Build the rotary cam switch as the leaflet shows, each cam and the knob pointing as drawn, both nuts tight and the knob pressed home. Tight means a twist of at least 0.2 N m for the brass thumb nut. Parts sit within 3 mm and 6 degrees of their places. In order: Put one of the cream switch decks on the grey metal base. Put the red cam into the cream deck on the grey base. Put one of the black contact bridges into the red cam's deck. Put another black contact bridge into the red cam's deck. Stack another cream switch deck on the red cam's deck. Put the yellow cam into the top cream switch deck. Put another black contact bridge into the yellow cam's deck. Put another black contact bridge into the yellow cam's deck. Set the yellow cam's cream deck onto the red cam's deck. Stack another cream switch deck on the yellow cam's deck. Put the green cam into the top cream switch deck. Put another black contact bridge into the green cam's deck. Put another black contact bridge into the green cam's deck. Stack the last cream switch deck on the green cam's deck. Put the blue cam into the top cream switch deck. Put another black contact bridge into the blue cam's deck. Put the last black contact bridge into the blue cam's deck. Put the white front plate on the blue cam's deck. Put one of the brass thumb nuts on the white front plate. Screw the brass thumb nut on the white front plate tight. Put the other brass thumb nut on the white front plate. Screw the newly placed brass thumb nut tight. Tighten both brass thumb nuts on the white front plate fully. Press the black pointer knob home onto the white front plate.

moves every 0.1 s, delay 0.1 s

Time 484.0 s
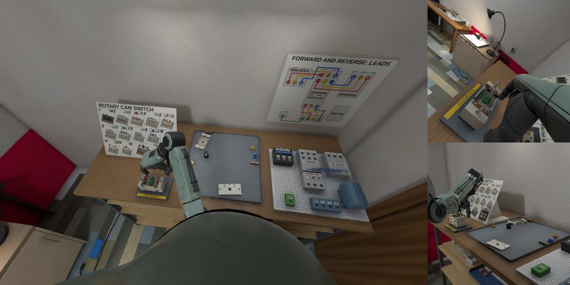C552 R426688351500600498400500504055t520506649i519606650m508553589r486549580e485658278

R499500496
R500500497
R500500496
hold
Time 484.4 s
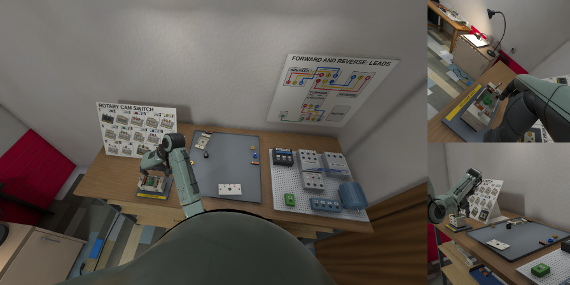C552 R426688349500600498400500505055t520506649i519606650m508553589r486549580e485658277

hold
R500500500
hold
hold
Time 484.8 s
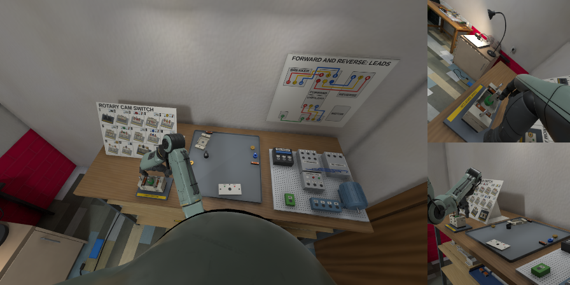C552 R426688349500600498400500504055t520506649i519606650m508553589r486549580e485658277

R501497504
R503495508
R506495510
R509495511500501500500t500499500i500501500
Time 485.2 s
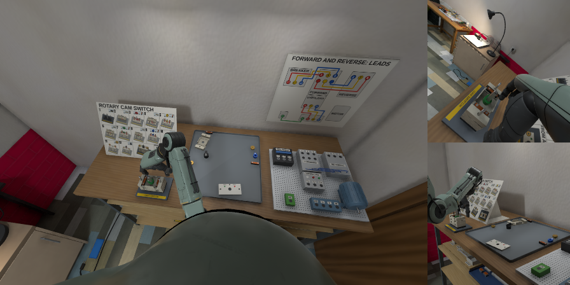C552 R426687351500600498400500504055t520506649i519606650m508553589r486549580e485658278

R516496510500502500500
R525498508500503500500t500498500i500502500
R533499509500504500500
R538499510500505500500t500498500
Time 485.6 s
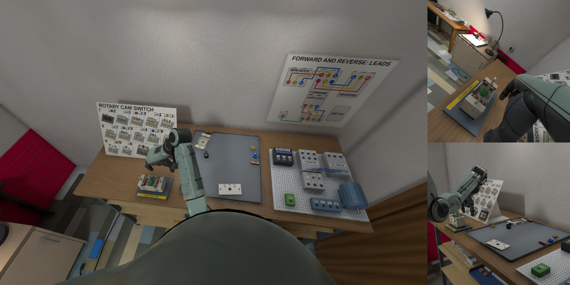C552 R433685355500600498400500507056t520505649i519607650m508553589r486549580e487657280

R543498511500506499500t500498500i500502500
R544499512500506499500t500498500
R541500517500506500500t500497500i500503500
R536502524500505499500t500498500
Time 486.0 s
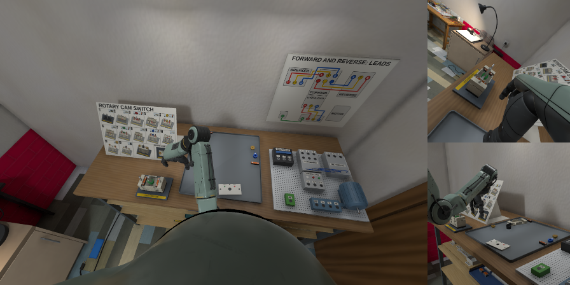C552 R454685361499600498401500517060t520503649i519610650m508553589r486549580e494657281

R529504533500505499500t500497500i500503500
R522507540500506499500
R520508542500506499500t500496500i500503500
R519508541501505499500t500498500
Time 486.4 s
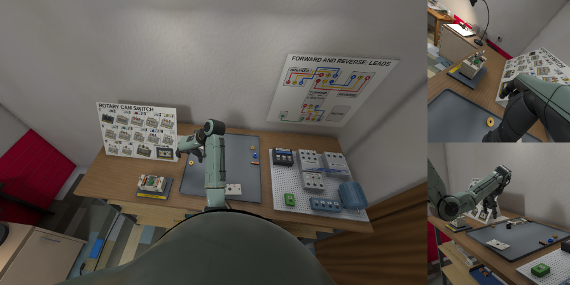C552 R465686374499600498403500524064t519500649i519613650m508553589r486549580e497654289

R519507541501505499500t500497500i500503500
R518507540501505500500
R515507536501505500500t500497500i500503500
R511507531502504499500
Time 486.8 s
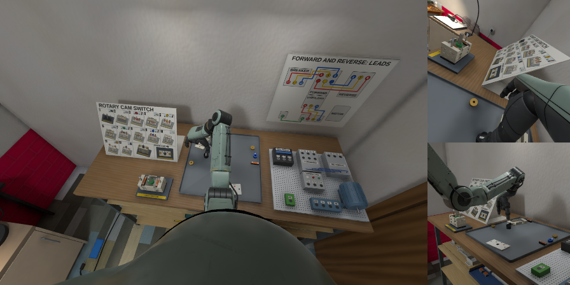C552 R474690392499600497405500531069t519496649i519616650m508553589r486549580e501646303

R507507528502503499500t500497500i500502500
R504507525501502500500
R501508523t500498500i500502500
R500508521
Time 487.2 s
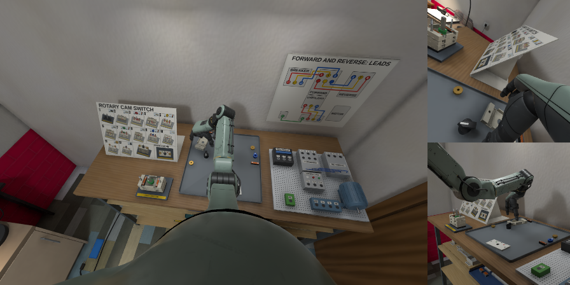C552 R478693404500600498407500536074t519493649i519619650m508553589r486549580e503638313

R499506516501501500500
R499503511
R499501505
hold
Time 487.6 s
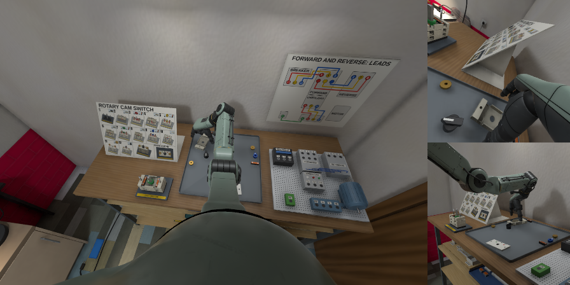C552 R478696412499600498407500536076t519492649i519621650m508553589r486549580e503630320

hold
Ri501500500
Rt500499500i502501500m499500505r500499501
R500500500t500498500i504503500m498503525r500498516
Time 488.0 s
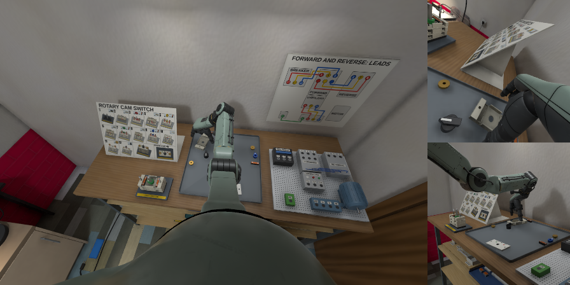C552 R478696412499600498407500537075t519492649i519619650m508553589r486549580e503630320

Rt500497499i506505499m497529550r498510544
Rt500496499i506505499m498556552r497554562
Ri503504499m499567534r496574548
Ri502503499r499565520
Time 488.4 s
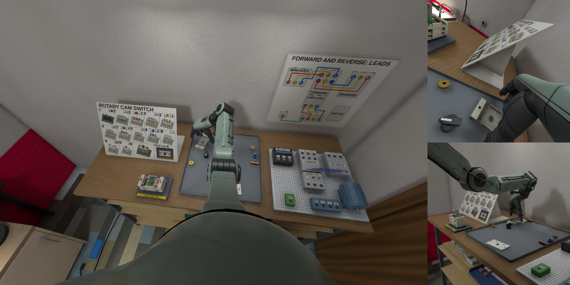C552 R478696412499600498407500536100t519488648i526623650m505591645r483575638e503630320

Rm500523501
Rr501512498
hold
Rt500506502i501500500m500499500r500499500
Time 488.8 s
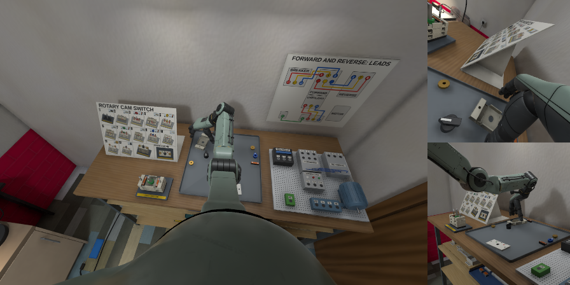C552 R478696412499600498407500536115t519487647i527622650m505625650r484625646e503630320

R500502500t500507502i500497500m500495500r500495500
R500504500t500508501i500495500m500494500r500493500
R501505500t500505500i500494499m500492500
R501506501t500504500i500497498r500495500
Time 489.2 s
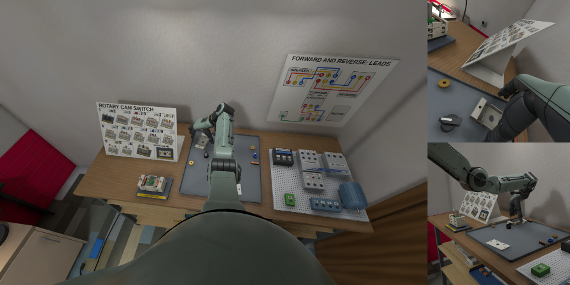C552 R478697412499600498407500536106t519493649i527615652m505621650r484621645e503630320

R501507501t500506500m500493500r500493500
R501508500500500499500t500505500i500496499m500495500
R500508500t500507500m500493500r500493500
R500507500t500508500i500495500m500491500r500494500
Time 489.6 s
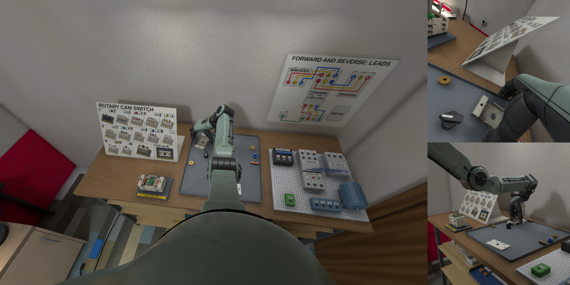C552 R478700412500600498407501536093t519500649i527611650m505613650r484613645e503629321

R500506500t500510500i500496500m500489500r500492500
R501504500t500509500i500495500m500495500
R500502500t500502500i500496500m500495500r500495500
R500501500t500502500i500496500m500495500r500495500
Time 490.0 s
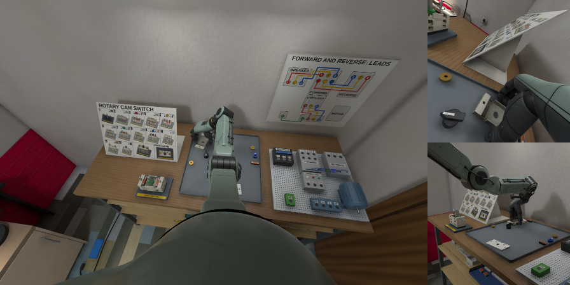C552 R478703412500600498407501536074t519510649i527605650m506602650r484605645e503629321

R500501500t500502500i500496500r500495500
Ri500496500r500496500
Rt500498500i500501500
Rt500503500i500498500m500498500r500495500
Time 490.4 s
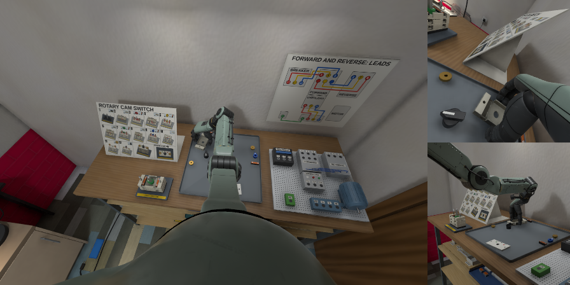C552 R478703412500600498407501536067t519513649i527599650m506598650r484599645e503629322

Rt500500499i500499500r500499500
Rt500504500i500495500m500495500r500496500
Rt500504500i500495500r500497500
Rt500505500i500495500
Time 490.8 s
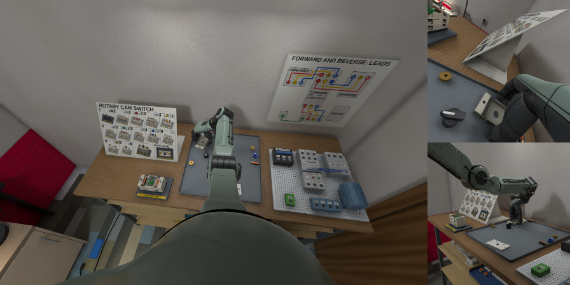C552 R478703412500600498407501536062t519514649i527597650m506594650r484596645e503629322

Rt500500499i501500500m500499500r500498500
Rt500504499i500498499m500498499r500496500
Rt501509499i500495499m500497499r500496500
Rm500497499
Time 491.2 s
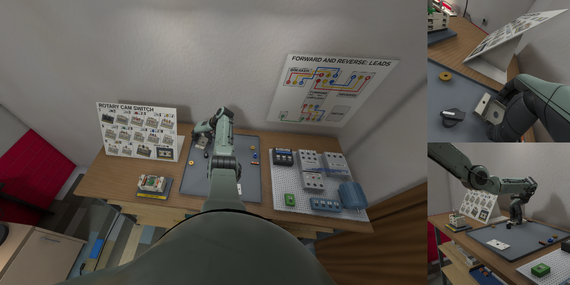C552 R478703412500600498407501536056t519518648i527594650m506593650r484592645e503629322

Rt501511499i500495500m500496499
Ri500495500
Rt500513498i500491499m500492499r500498500
Rr500496500
Rt500514498r500496500
hold
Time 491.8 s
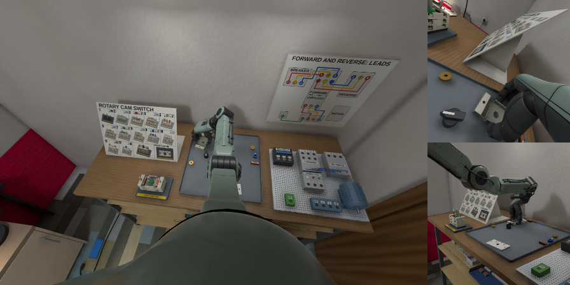C552 R478703412500600498407501536051t520521648i527591650m505591650r484587645e503629322

hold
R500495500
R500490500
R500484500
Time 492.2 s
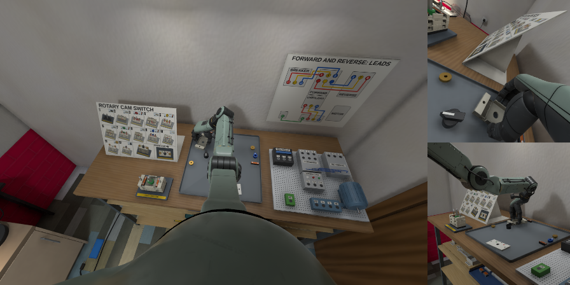C552 R478701412500600499407501536051t519521648i527591650m505591650r484586645e503629321

R500481498
R499480496
R499483493500502500500
R499486487500505500500
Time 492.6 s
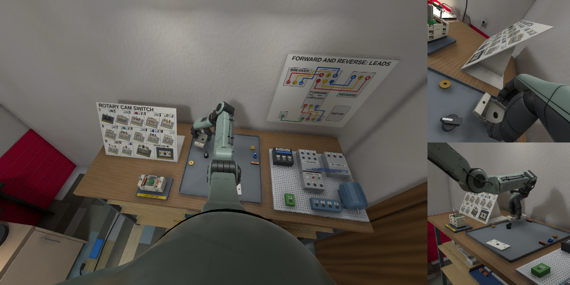C552 R478694411500600499407501537051t519521648i527591650m505591650r484586645e503631319

R498489480500508500500
R497489475500511500500
R497490472499512500500
R497491469499512500500
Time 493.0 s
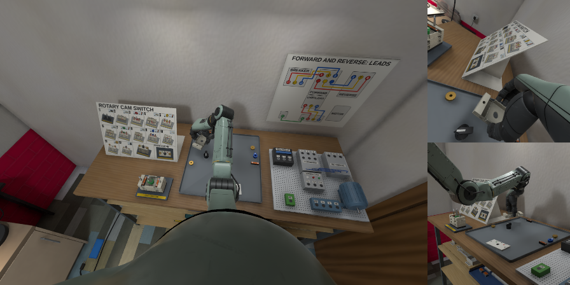C552 R477688401500600499414501552051t519521648i527591650m505591650r484586645e501645304

R497491467499513501500
R497490465499514501500
R496489462499514500500
R495489460499515500500
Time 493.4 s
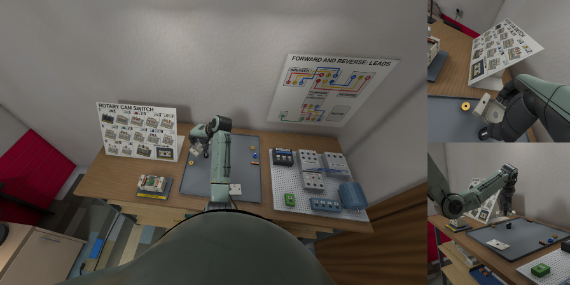C552 R476684387499600499425500566051t519521648i527591650m505591650r484585645e500653291

R493489461499517500500
R489489464499517500500
R482490468499516500500
R475490471499517500500
